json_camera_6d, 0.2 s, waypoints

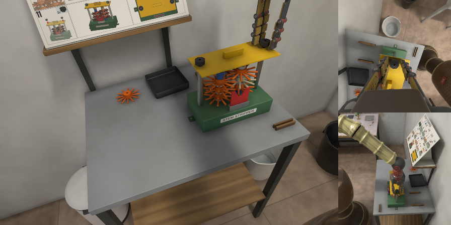R 281 -213 600, 11 70 71, 53 56 -64, 38. Base. Camera 545, -11 -70 -71
{"arm": {"position": [0.281, -0.213, 0.600], "rotation": [0.842, -0.444, 0.306, 0.527, 0.560, -0.639], "gripper": 0.038}, "base": [0.000, 0.000, 0.000]}

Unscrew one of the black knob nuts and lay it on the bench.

{"arm": {"position": [0.281, -0.213, 0.601], "rotation": [0.977, 0.053, -0.206, -0.181, 0.713, -0.678], "gripper": 0.018}, "base": [0.000, 0.000, 0.000]}
